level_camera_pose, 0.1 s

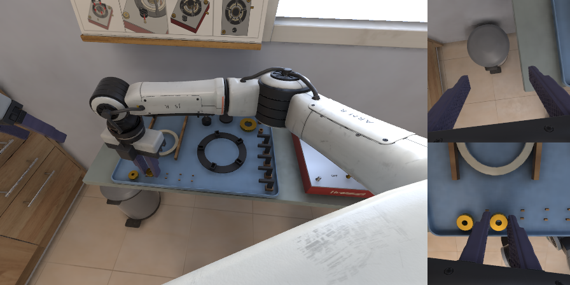R -182 480 273, 0 100 0, 97 0 -25, 27. L -447 374 316, 3 95 31, 99 0 -10, 93. Base. Head -20 52. Camera 518, 0 79 62, 100 0 0
R454620318500600500597500475027 L388593329503595531599500490093 B500500500 E500500

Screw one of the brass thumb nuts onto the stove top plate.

R459614318500600500598500479022 E500499
